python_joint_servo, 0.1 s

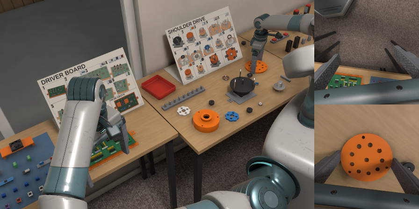R joints 99 75 -120 64 102 -72 -24, 515 -754 14, 0 0 -100, -18 98 0, 119. L joints 122 64 -88 116 118 -111 58, 447 363 358, 0 0 -100, 0 100 0, 128. Torso joints 634. Base. Camera -40 654 1046, 51 -54 -66, -77 -63 -8
right.servo_j([1.727, 1.313, -2.100, 1.122, 1.775, -1.250, -0.410])
right.gripper.move(0.119)
left.servo_j([2.127, 1.118, -1.531, 2.031, 2.051, -1.931, 1.009])
left.gripper.move(0.128)
torso.move(0.634)
base.move(0.000, 0.000, 0.000)

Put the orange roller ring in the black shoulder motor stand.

right.servo_j([1.779, 1.334, -2.085, 1.164, 1.739, -1.305, -0.381])
right.gripper.move(0.109)
left.servo_j([2.128, 1.119, -1.531, 2.032, 2.051, -1.931, 1.009])
